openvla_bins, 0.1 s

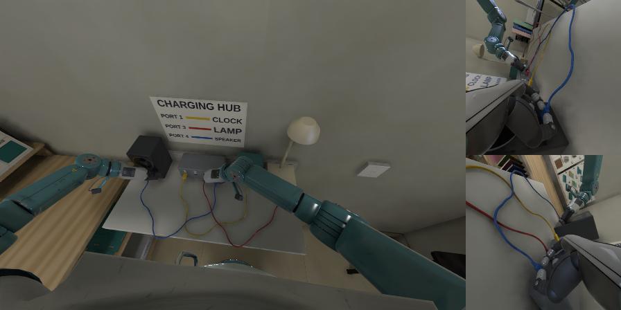R -75 113 684, 2 30 95, -100 -8 4, 2, tips 17 34 106, 19 58 109, 7 45 63. L -367 94 699, 10 16 98, -99 -7 11, 5, tips 22 -32 106, 20 -60 108, 6 -45 63. Base. Camera 631, 0 -63 -77

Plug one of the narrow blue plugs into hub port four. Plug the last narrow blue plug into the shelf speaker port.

128 128 128 128 128 128 1 128 128 128 128 128 128 128 128 128 127 126 121 128 128 128 25 127 130 129 127 124 128 128 129 131 128 128 128
